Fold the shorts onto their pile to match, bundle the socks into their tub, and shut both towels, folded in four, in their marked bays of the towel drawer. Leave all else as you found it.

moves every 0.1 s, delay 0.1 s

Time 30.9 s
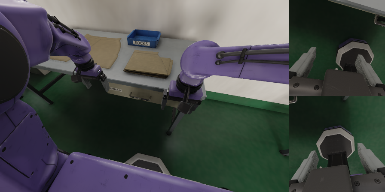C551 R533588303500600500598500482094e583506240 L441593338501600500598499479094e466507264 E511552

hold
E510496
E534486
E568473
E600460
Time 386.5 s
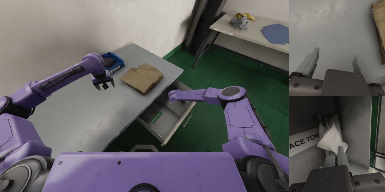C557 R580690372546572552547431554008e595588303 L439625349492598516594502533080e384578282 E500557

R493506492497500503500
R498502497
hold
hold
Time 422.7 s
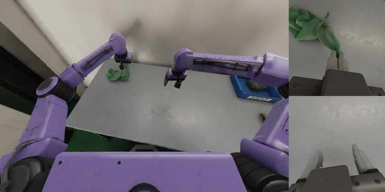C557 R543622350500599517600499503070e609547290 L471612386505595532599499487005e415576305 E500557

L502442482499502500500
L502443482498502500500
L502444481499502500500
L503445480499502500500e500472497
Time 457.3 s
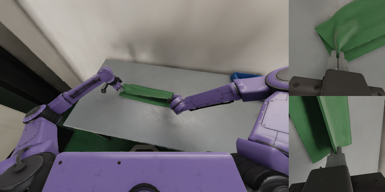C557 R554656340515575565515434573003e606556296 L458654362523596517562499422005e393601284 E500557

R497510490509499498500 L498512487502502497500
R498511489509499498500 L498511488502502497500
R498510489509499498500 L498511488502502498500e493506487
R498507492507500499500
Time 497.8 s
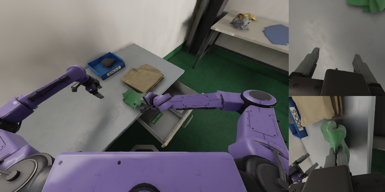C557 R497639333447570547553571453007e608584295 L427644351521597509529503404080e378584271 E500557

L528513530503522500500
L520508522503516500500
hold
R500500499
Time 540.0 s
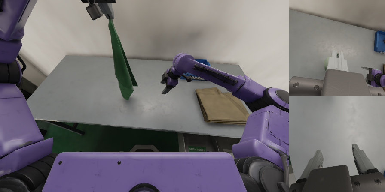C557 R531625344476597509499490600070e614576292 L471534360504577564600500495003e408540294 E500557

hold
hold
hold
hold
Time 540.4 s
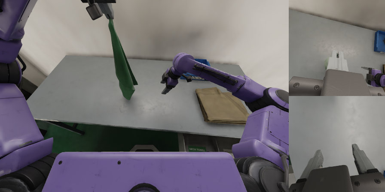C557 R531625344476597509499490600070e614576292 L471534360504577564600500495003e408540294 E500557

hold
hold
hold
hold
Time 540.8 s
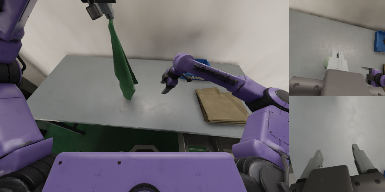C557 R531625344476597509499490600070e614576292 L471534360504577564600500495003e408540294 E500557

hold
hold
hold
hold
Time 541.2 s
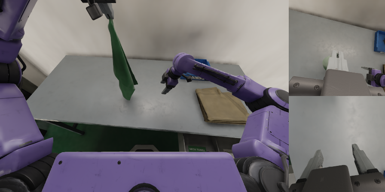C557 R531625344476597509499490600070e614576292 L471534360504577564600500495003e408540294 E500557

hold
hold
hold
hold
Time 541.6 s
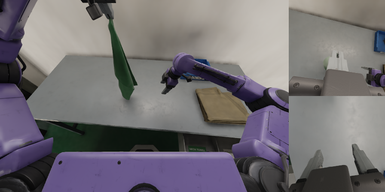C557 R531625344476597509499490600070e614576292 L471534360504577564600500495003e408540294 E500557

hold
hold
hold
hold
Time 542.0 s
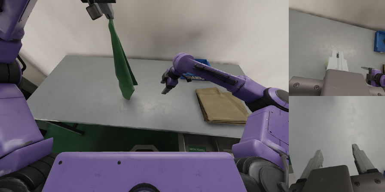C557 R531625344476597509499490600070e614576292 L471534360503577564600500495003e408540294 E500557

hold
hold
hold
hold
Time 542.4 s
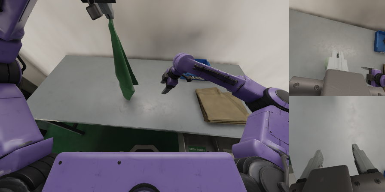C557 R531625344476597509499490600070e614576292 L471534360504577564600500495003e408540294 E500557

R494503504499499507503 L500500499
R487506507499498513496 L500501499
R483508510498498518500 L500503500
R482509511498498520500 L500504500e499505502
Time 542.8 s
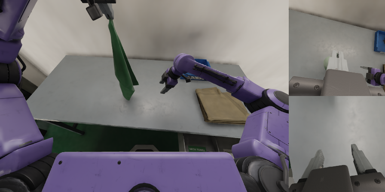C557 R528627346465593507499492600066e614579291 L471534360504577564600500495003e408540294 E500557

R482508512498498521500 L500504500
R482508512498497521496 L499503499
R482507513498497521500e496524498 L500503499
R481507512498498521500 L500503499
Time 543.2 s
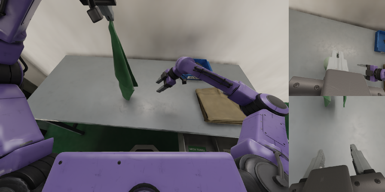C557 R522629349444583503497494600062e613585291 L471535360503577564600500495003e407542294 E500557

R481508512498498522500 L500504500
R482508512498498522496 L500504500
R483508512498498521500 L500504500
R482507512498498521500 L500503499
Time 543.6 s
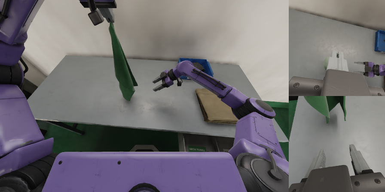C557 R516631353426567499495496600058e611593291 L471537360504577564600500495003e407542294 E500557

R482506512498498521500 L500503499
R482505511498498521496e481529502
R483505511498498521500 L500503500
R484506511498498521500 L500503500
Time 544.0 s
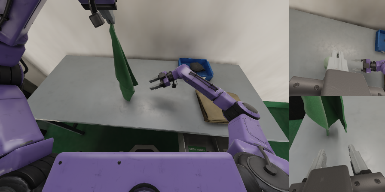C557 R510633357412548495493498600054e605602291 L471538360504577564600500495003e407543294 E500557

R484506511498497521500 L500504500
R485506511498498520500 L500503500
R489504508498499514500
R494502504499500508503 L500501500
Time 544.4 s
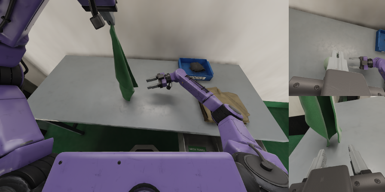C557 R505635361404527491491499600054e596609293 L471539360503577564600500495003e406543294 E500557

hold
R499500500500500501495
R500500500
hold
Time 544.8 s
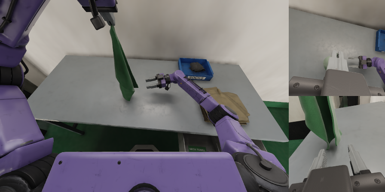C557 R504635361403524491491499600052e595610293 L471539360503577564600500495003e406543294 E500557

hold
hold
hold
hold
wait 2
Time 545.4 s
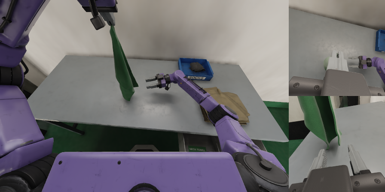C557 R504635361403524491491499600052e595610293 L471539360503577564600500495003e406543294 E500557

hold
hold
hold
R490502499500500500503
R480504499500500500495
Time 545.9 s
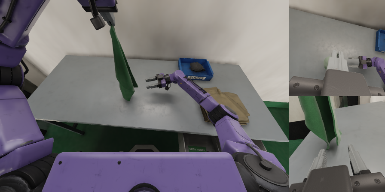C557 R504635361403524491491499600052e595610293 L471539360503577564600500495003e406543294 E500557

R471506498
R469506498500500500490
R468507498e480506505
R468507498500500499497e478506505
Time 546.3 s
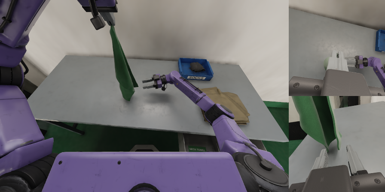C557 R496637360403524491490499600045e589611295 L471539360503577564600500495003e406543294 E500557

R468507498
R470507498
R479506499
R488503499
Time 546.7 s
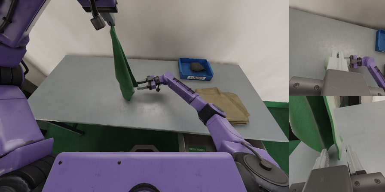C557 R485639360404525491490499600042e582613296 L471539360503577564600500495003e406543294 E500557

hold
hold
hold
hold
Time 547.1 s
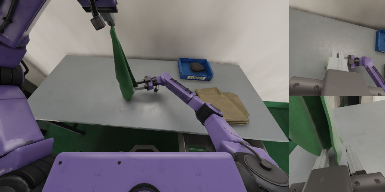C557 R483640360404525491490499600042e582613296 L471539360503577564600500495003e406543294 E500557

hold
R500500500500500500460
R501500500500500500460
R501500500500500500464
hold
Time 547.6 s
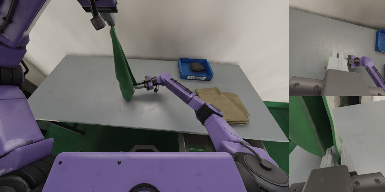C557 R483640360404525491490499600006e582613296 L471539360503577564600500495003e406543294 E500557

R500499500
hold
hold
hold
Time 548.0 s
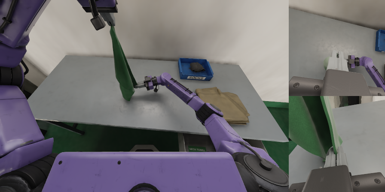C557 R483640360404525491490499600006e582613296 L471539360504577564600500495003e406543294 E500557

hold
hold
hold
hold
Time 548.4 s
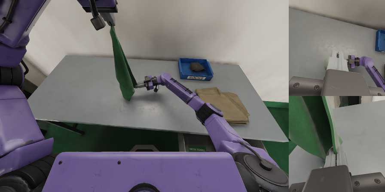C557 R483640360404525491490499600006e582613296 L471539360503577564600500495003e406543294 E500557

hold
R509493500500500496500 L497505501500499500500
R518485500501501491500 L494511502500498499500
R526478501501501487500 L491517503500497499500e491512500
R529476500501501486500 L491519502500497499500e490514500
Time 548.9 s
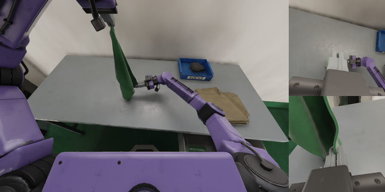C557 R487637360405531492491499600006e588609297 L470541360503577564600499497003e405545294 E500557

R530476501500501486500 L491519502500497499500
R530477501501501486500 L491519502500497498500
R530477502500501485500 L491520503500497498500
R529478502501501485500e519473501 L491520502500497498500
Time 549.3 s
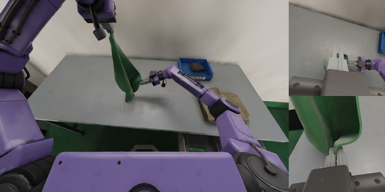C557 R497629360411546494493499600006e597599298 L467548361502577564600497500003e401549294 E500557

R529478501501502485500 L491521502500497498500
R530480501501502485500 L492521503500497498500
R530480501500501485500 L492522503500497498500e491514498
R530480502500501486500 L492523503500496498500e492515499
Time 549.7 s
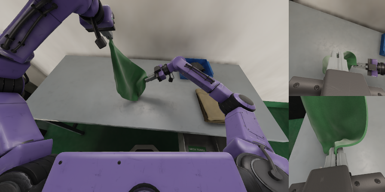C557 R506622361420560497495499600006e603590298 L464554362501577564600495503003e398553293 E500557

R530482502500501486500 L493524503
R530483502501501485500 L493524504500496499500
R530484501501501485500 L494524504500497499500
R530484502500501484500e505480499 L495525504500496498500
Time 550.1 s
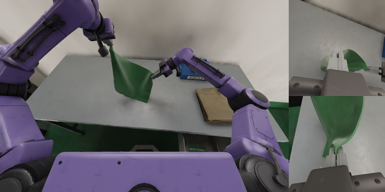C557 R516617362431572498496499600006e606582297 L461563363500576564600494507003e395558292 E500557

R531485502500502484500 L495526504500497498500
R531486503500502483500 L495526504500496498500
R531487502500501483500 L495527504500497498500e493515497
R531487502500501483500 L495527503501496498500e493517497
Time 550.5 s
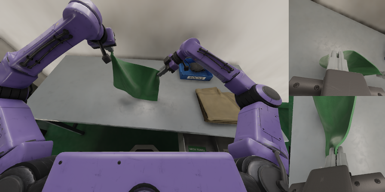C557 R526612362445584499498499600006e607575297 L460571365499576564599492511003e393562291 E500557

R531487502500501483500 L495528503501497498500
R530487502499502483500 L495529504501496498500
R530487502499501483500 L495530504500496498500
R530488502499501483500 L495531504500496498500
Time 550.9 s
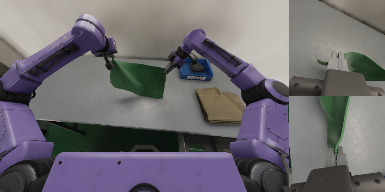C557 R537608363462593500499500600006e607568298 L458580366498576565598490515003e391567290 E500557

R531488502500501482500 L495532504500497498500e496515497
R531489502500502482500 L496532505500497498500e497517498
R531488502500502483500 L496533506500497498500
R529489502500502484500 L497531506501497498500
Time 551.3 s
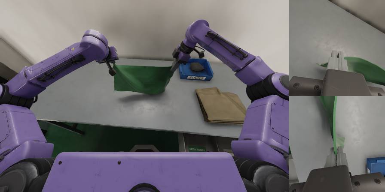C557 R547604364481598500501500600006e606562298 L457591368497576565597488519003e390572289 E500557

R521492501500501488500e497493501 L498523505
Re498497501
hold
hold
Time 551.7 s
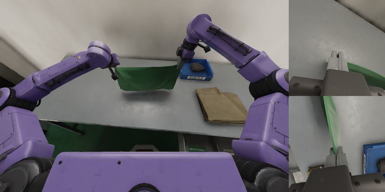C557 R554602365493600501502500600006e605560298 L456598369497575566597486520003e389574289 E500557

hold
R500500500
hold
hold
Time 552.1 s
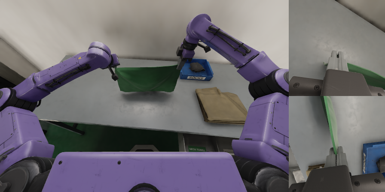C557 R554602365494600501502500600006e605560298 L456599369497576565597486520003e389574289 E500557

hold
hold
hold
hold
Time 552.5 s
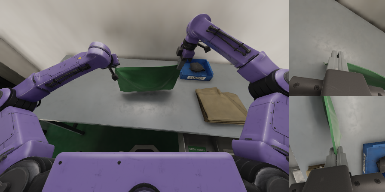C557 R554602365494600500502500600006e605560298 L456598369497575566597486520003e389574289 E500557

hold
hold
hold
hold
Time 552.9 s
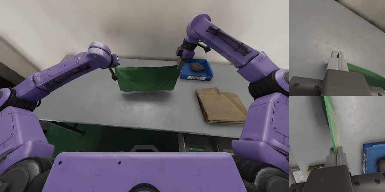C557 R554602365494600500502500600006e605560298 L456598369497575566597486520003e389574289 E500557

hold
hold
hold
hold
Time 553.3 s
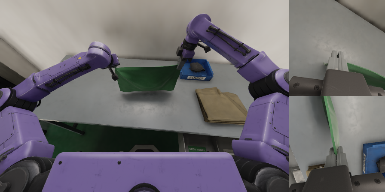C557 R554602365494600500502500600006e605560298 L456598369497575566597486520003e389574289 E500557

hold
hold
hold
hold
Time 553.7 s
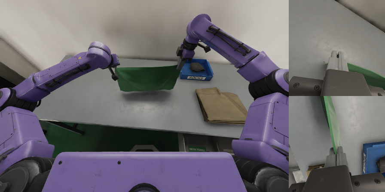C557 R554602365494600501502500600006e605560298 L456598369497576566597486520003e389574289 E500557

hold
hold
hold
R501508499500500499500 L498505499499499499500
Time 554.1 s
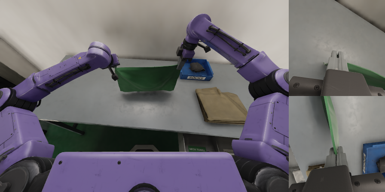C557 R554602365494600501502500600006e605560298 L456598369497576566597486520003e389574289 E500557

R501517499500500498500 L497510498498499499500
R502523497 L497514497497500499500
R502524496500500497500 L498515496497500499500
R502520492 L499515492496499500500
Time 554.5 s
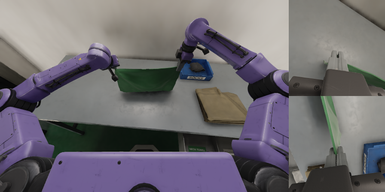C557 R554607364495600500502500600006e606563298 L455602368498577564597486521003e389575288 E500557

R501518487500500498500 L499514486494497500500
R501515479e513507491 L499513478493496501500e497502497
R500513471499500498500e516506488 L498512471492496501500e496501496
R499510465e518505485 L498512464492496501500e495500493
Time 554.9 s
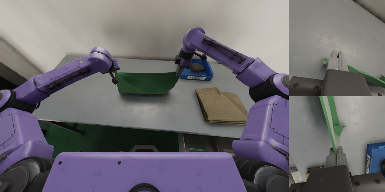C557 R555613359498600501502499600006e610565295 L455606364496581559596487524003e388575287 E500557

R498509461 L499512460492495501500e493497493
R498510459499500499500 L499513459491495501500e493497493
R499511459499500498500 L499513460491495500500e495496494
R500512461 L499514462491495500500e495497494
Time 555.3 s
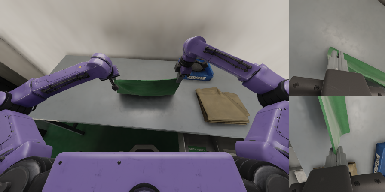C557 R554616347499600501502499600006e616565289 L455610351493585551595490530003e386575284 E500557

R500514464 L499515464490494500500e495498495
R499514467 L499515466490494499500
R498515468 L499516467489494499500
R498517469 L499518468489494498500
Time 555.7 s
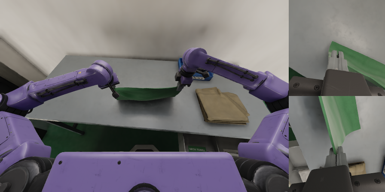C557 R554621335501600500502500600006e621567284 L454616339491590542593493536003e384574282 E500557

R499518468 L499518469489494498500
R499519469e512509485 L499519469489494498500
R500519469e510510486 L498519469489494498500
R500519469e511510485 L498520470489494498500
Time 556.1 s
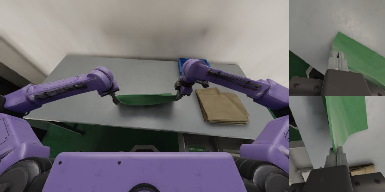C557 R554627325501600500502500600006e624569280 L454621329491595530590495543003e383574281 E500557

R499518470 L499519472490494498500
R499513479 L499514480492495499500
R499507489
hold
